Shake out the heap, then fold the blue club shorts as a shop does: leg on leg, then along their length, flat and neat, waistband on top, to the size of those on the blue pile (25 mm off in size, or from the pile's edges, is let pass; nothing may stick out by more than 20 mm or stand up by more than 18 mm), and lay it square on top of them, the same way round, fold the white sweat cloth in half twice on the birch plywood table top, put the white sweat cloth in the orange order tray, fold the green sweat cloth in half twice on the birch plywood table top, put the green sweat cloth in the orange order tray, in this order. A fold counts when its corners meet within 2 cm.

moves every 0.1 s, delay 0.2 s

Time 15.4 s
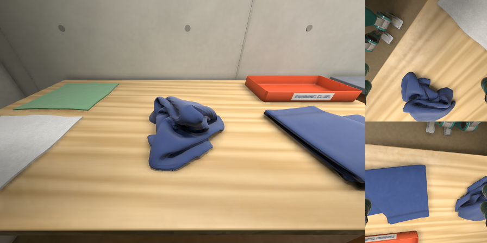C535 R599478283475597499405475481126t500425646i512574647m488574647e636441214 L447483292500600500444500583126t500575645i512426647m488426647e383428253 E500535

R460517511501482499500e496520540
R460513510502482497500e493515538
R461508508503482496500e489508537
R462506506503483495500e486503536
R464505504503484494500e485501534
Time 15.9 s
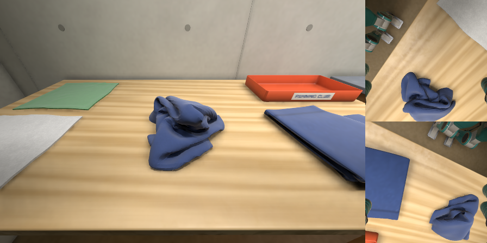C535 R578486288480598494416480449126t500425646i512574647m488574647e634450235 L447482292500600500444500583126t500575645i512426647m488426647e383428253 E500535

R467503503503485494500e484498531
R470502502503486494500e484496527
R474500501504487495500e484494522
R478500500504489495500e485493518
R482500500503491495500e487494516
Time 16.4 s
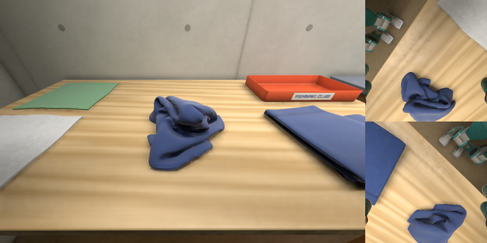C535 R560487290494600497434494425126t500425646i512574647m488574647e625449251 L447482292500600500444500583126t500575645i512426647m488426647e383428253 E500535

R486500500502493496500e490495512
R491500500502495498500e493496508
R495499499502497499500
R498501499
hold
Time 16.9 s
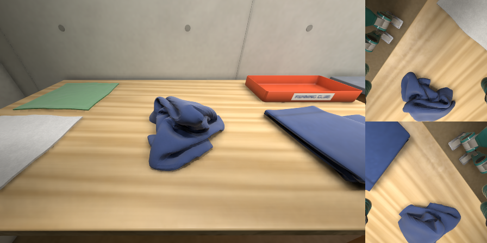C535 R555488290500600500441500419126t500425646i512574647m488574647e620447257 L447483292500600500444500583126t500575645i512426647m488426647e383428253 E500535

hold
hold
L507507506500501500500t500493500i500507500m500507500
L514514512500502500500t500488500i500512500m500512500
L520522519500503500500t500489500i500511500m500511500
L525527523500504499500t500491500i500511500m500511500
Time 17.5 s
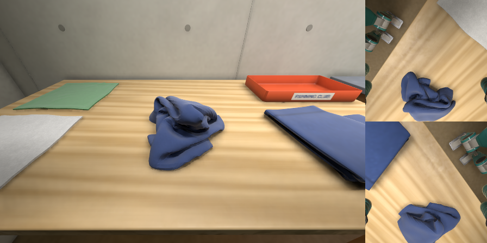C535 R554487290500600500441500419126t500425646i512574647m488574647e620446257 L450485294500600500445500583118t500568646i512433647m488433647e386429256 E500535

L527533524500505499500t500493500i500511500m500511500
L528537525501505500500t500494500i500511500m500511500
L527538524501505500500t500494500i500511500m500511500
L525539522500505500500t500494500i500511500m500511500
L523541520500505500500t500493500i500511500m500511500
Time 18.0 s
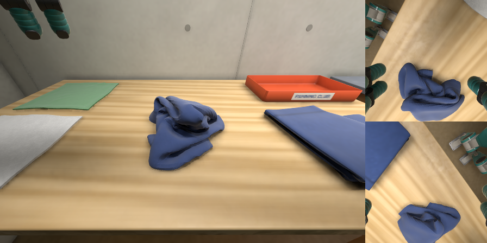C535 R554487290500600500441500419126t500425646i512574647m488574647e620446257 L463501306500600500451500587092t500557646i512448647m488448647e399437272 E500535

L523542519501504499500t500492500i500511500m500511500
L521543518501503499500t500491500i500512500m500512500
L518543516501503500500t500491500i500512500m500512500
L515541513t500491500i500511500m500511500
L513536509t500491500i500506500m500506500e517518508
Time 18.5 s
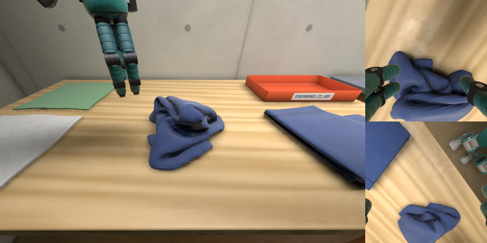C535 R554487290500600500441500419126t500425646i512574647m488574647e620446257 L475524316500600499458501591064t500546646i512465647m488465647e412451282 E500535

L509528506t500489500i500505500m500505500
L506519504t500488500
R500500500 L502511502t500493498i500507498m500507498
Lt500497500i500501500m500501500
Lt500497500i500499500m500499500
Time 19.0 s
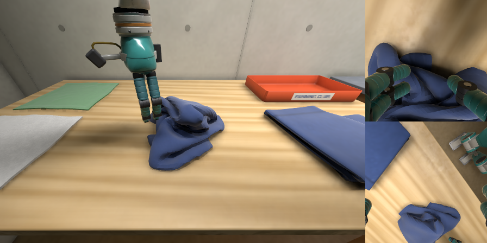C535 R554488290500600500441500419126t500425646i512574647m488574647e620446257 L481540320500600500459500591039t500530646i512475647m488475647e419458285 E500535

hold
L500500499t500498500
L498504497
L495510495
L494517494
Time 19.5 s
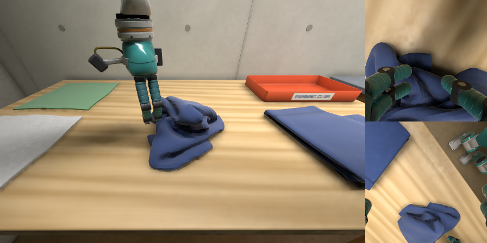C535 R555487290500600500441500419126t500425646i512574647m488574647e620446257 L480540320500600500459500591035t500527646i512475647m488475647e418458285 E500535

L496521495
L500523499
L505522502
L509515503
L510508504
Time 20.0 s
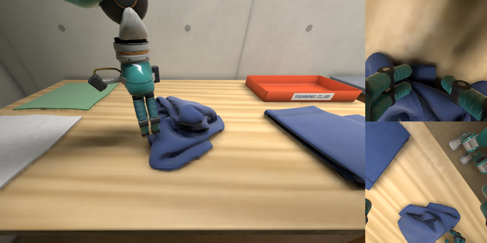C535 R555487290500600500441500419126t500425646i512574647m488574647e620446257 L479551318500600500459500591035t500527646i512475647m488475647e419465286 E500535

L507502503
hold
L500500501
hold
hold
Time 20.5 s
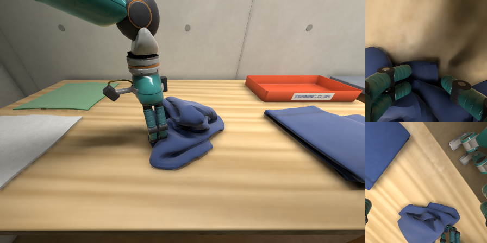C535 R554487290500600500441500419126t500425646i512574647m488574647e620446257 L482553319500600500459500591035t500527646i512475647m488475647e422466286 E500535

L500501500
L500503500
L500504500
L500504500m500499500
L499505500
L499505500
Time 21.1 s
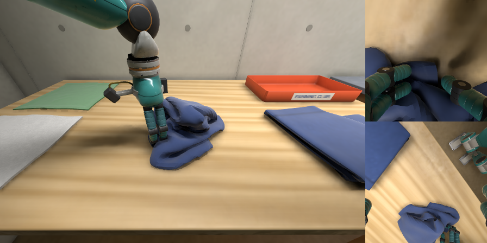C535 R555487290500600500441500419126t500425646i512574647m488574647e620446257 L482555320500600500459500591035t500527646i512475647m488475646e422467286 E500535

L500505500
L500505501
L500506501
L500506500
L500499500
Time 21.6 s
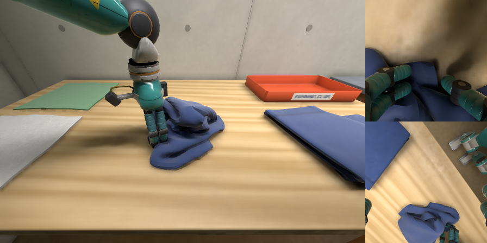C535 R555487290500600500441500419126t500425646i512574647m488574647e620446257 L482557320500600500459500591035t500527646i512475647m488475646e422469286 E500535

hold
Lm500498502
hold
hold
hold
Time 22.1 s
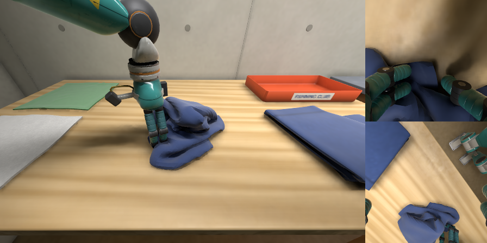C535 R554487290500600500441500419126t500425646i512574647m488574647e620446257 L482556320500600500459500591035t500527646i512475647m488475647e422468286 E500535

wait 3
L498497498500500500500m500498500
L497494497
L493493498
L489494500
L488497503m500500499
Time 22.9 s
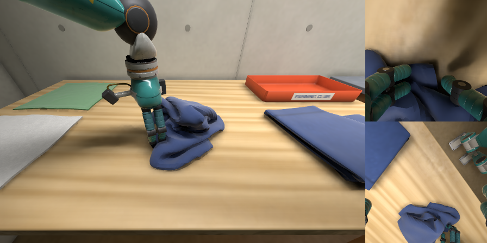C535 R555487290500600500441500419126t500425646i512574647m488574647e620446257 L480554319500600500459500591036t500527646i512475647m488473647e420467286 E500535

L489500505m500501500
L495503505m500501500
L501505505
hold
L501502501
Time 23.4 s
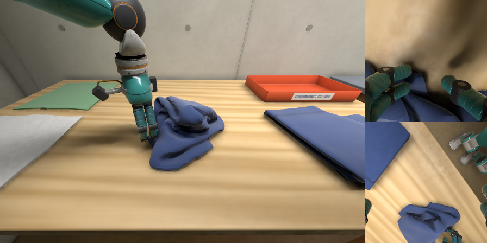C535 R555487290500600500441500419126t500425646i512574647m488574647e620446257 L477555321500600500459500591035t500527646i512475647m488474647e418467285 E500535

hold
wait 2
L501502500
L501503500
L501504500
L501504500
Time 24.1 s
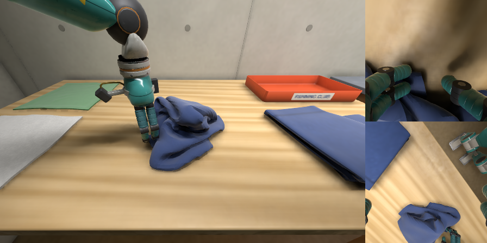C535 R555487290500600500441500419126t500425646i512574647m488574647e620446257 L477556322500600500459500591035t500527646i512475647m488474647e419468285 E500535

L500504500
L500503501
L501503501
L501504501
L501505500
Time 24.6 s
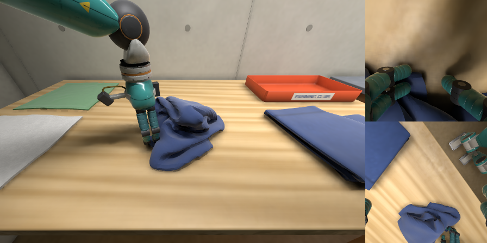C535 R554487290500600500441500419126t500425646i512574647m488574647e620446257 L478558322500600500459500591035t500527646i512475647m488474647e419469286 E500535

L501505500
L501506500
L500500500
hold
hold
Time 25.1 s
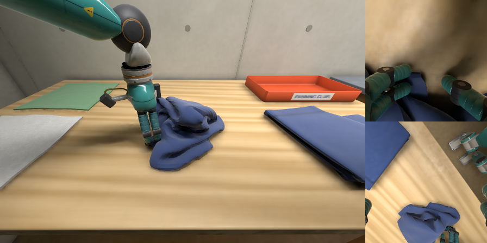C535 R555487290500600500441500419126t500425646i512574647m488574647e620446258 L478559322501600500459501591035t500527646i512475647m488475646e420470286 E500535

hold
hold
hold
Lm500499501
Lt500495500i500505500m500504501
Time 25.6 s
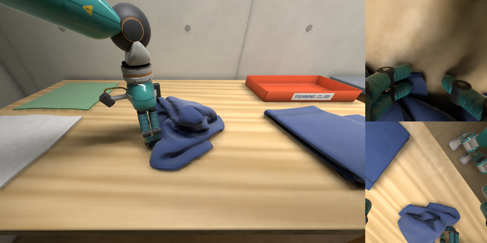C535 R555487290500600500441500419126t500425646i512574647m488574647e620446257 L478558322501600500459500591035t500527646i512475647m488475646e420469286 E500535

L499501500m500505500
L499501500t500495500i500505500m500505500
Lt500495500i500505500m500506500
Lt500495500i500505500m500505500
Lt500495500i500505500m500505500
Lt500495500i500505500m500505500
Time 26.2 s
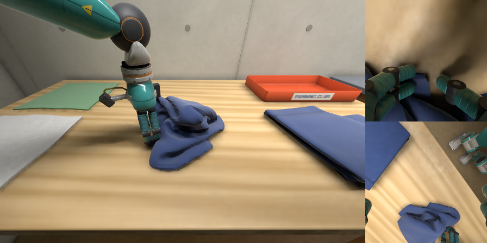C535 R555487290500600500441500419126t500425646i512574647m488574647e620446257 L478558322501600500459500591019t500518646i512483647m488481647e419469286 E500535

Lt500495500i500505500m500505500
Lt500495500i500505500m500505500
Lt500495500i500505500m500505500
Lt500495500i500505500m500505500
L500502501t500494500i500505500m500505500
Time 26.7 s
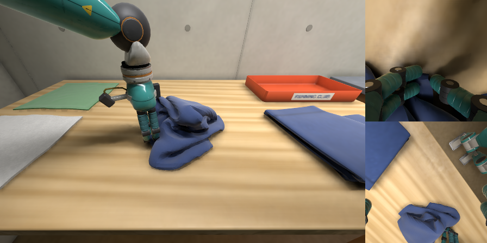C535 R555487290500600500441500419126t500425646i512574647m488574647e620446257 L478558322501600500459500591007t500512646i512489647m488486647e419469286 E500535

Lt500494500i500505500m500506500
L499503500t500493499i500505500m500502499
L499503500t500493499i500506500m500501499
Lt500496499i500503500m500502499
Lt500496498i500503498m500506499
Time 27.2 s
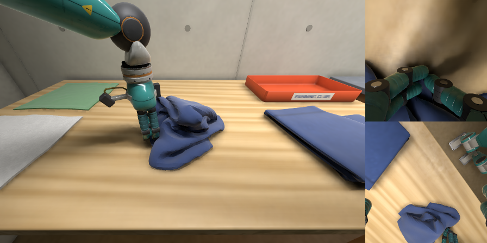C535 R555487290500600500441500419126t500425646i512574647m488574647e620446257 L478558322501600500459500591000t500505646i512495647m488488647e419470286 E500535

Lt500493496i500506497m500509498
Lt500492496i500506497m500509498
hold
hold
L499503501
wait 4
L499502500
hold
hold
hold
L500496500
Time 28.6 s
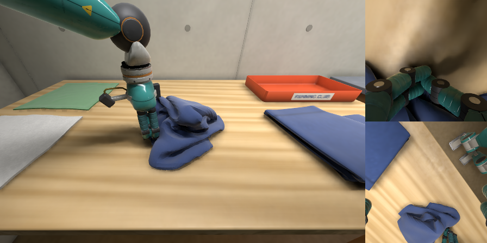C535 R555487290500600500441500419126t500425646i512574647m488574647e620446257 L478558322501600500459500591000t500503645i512497646m488491647e419470286 E500535

L499493500
L499490501
L499489500
L500488500
L500489500
L500494500
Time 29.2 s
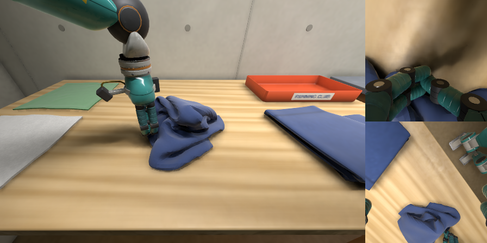C535 R555487290500600500441500419126t500425646i512574647m488574647e620446257 L477554322500600500459500591000t500502645i512497647m488494646e418466285 E500535

hold
Lt500500499i500502499m500500499
L500500500m500500499
Lt500499499m500501500
Lt500495498i500505498m500504499
R500500500 L499497501t500497498i500503498m500502499
L494489503500502500500t500512502i500488502m500488502
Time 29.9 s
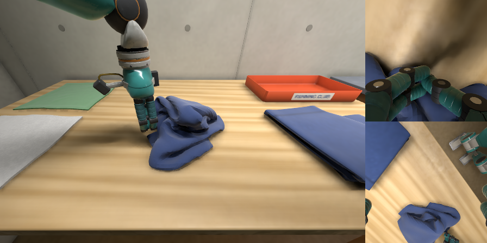C535 R555487290500600500441500419126t500425646i512574647m488574647e620446257 L477551322500600500459500591000t500503645i512497646m488494646e418465285 E500535

L490481506500504500500t500530503i500473502m500471502
L488476511500506500500t500541501i500460500m500467501
L491477516499508500500i500469499m500471499
L496482522499511500500t500518498i500480498
L502489527500513500500
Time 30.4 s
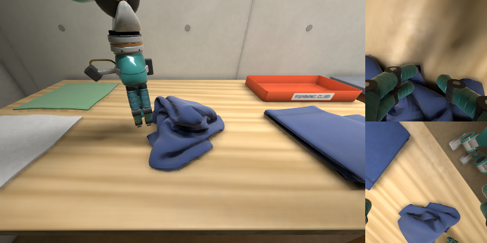C535 R554487290500600500441500419126t500425646i512574647m488574647e620446257 L473541327500600500467500595059t500539647i512463648m488463647e415461284 E500535

L505492534500514500500
L508495535500513501500
L509498531501510501500
L508499522501507500500
L503499510
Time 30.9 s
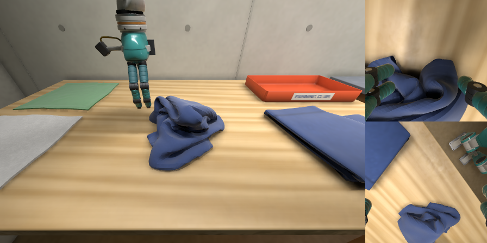C535 R555487290500600500441500419126t500425646i512574647m488574647e620446257 L475537342500600499489501599075t500546645i512455646m488455646e429463288 E500535

L500500503
hold
hold
L501507501500501500500t500505500i500495500m500495500
L501514502500502500500
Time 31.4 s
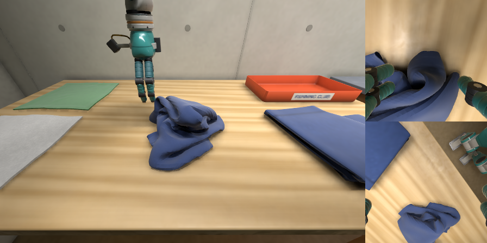C535 R554487290500600500441500419126t500425646i512574647m488574647e620446257 L477537346500600500493500600075t500546645i512455646m488455646e432464288 E500535

L503522502500503500500
L504527502501503500500m500498500
L505530501501502500500
L504529500
L505524500
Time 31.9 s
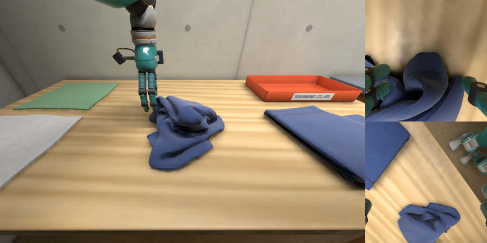C535 R555487290500600500441500419126t500425646i512574647m488574647e620446257 L478548347500600500497500600084t500551646i512450646m488450647e436472288 E500535

L504517500
L502509500
hold
L500500500
hold
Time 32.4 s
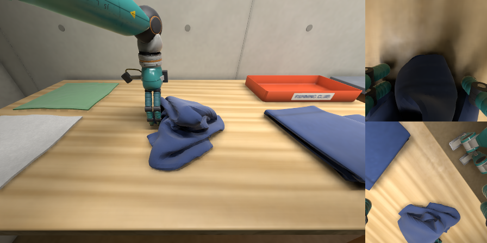C535 R554487290500600500441500419126t500425646i512574647m488574647e620446257 L480557347500600500497500600084t500551646i512450646m488450647e440477288 E500535

hold
Lt500494500i500505500m500505500
hold
Li500505500m500505500
Li500505500m500505500
Li500505500m500505500
Lt500499500i500505500m500505500
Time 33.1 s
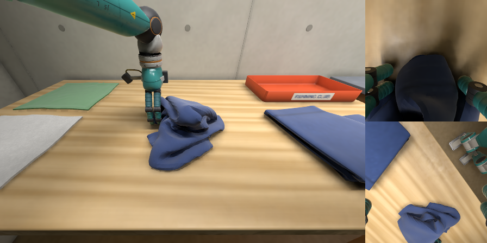C535 R555487290500600500441500419126t500425646i512574647m488574647e620446257 L480557347500600500497500600074t500546646i512455646m488454646e440476288 E500535

Lt500498500i500505500m500505500
Lt500495500i500505500m500505500
Li500505500m500505500
Lt500495500i500505500m500505500
Lt500495500i500505500m500505500
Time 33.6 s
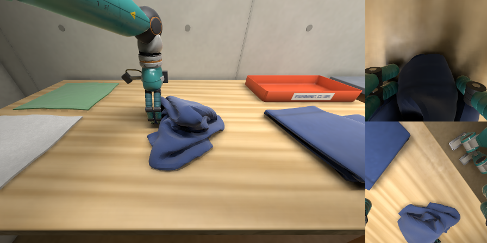C535 R555487290500600500441500419126t500425646i512574647m488574647e620446257 L480557347500600500497500600064t500542646i512462646m488461647e440476288 E500535

Lt500495500i500505500m500505500
Lt500495500i500505500m500505500
Lt500495500i500505500m500505500
Lt500495500i500505500m500505500
Lt500495500i500505500m500505500
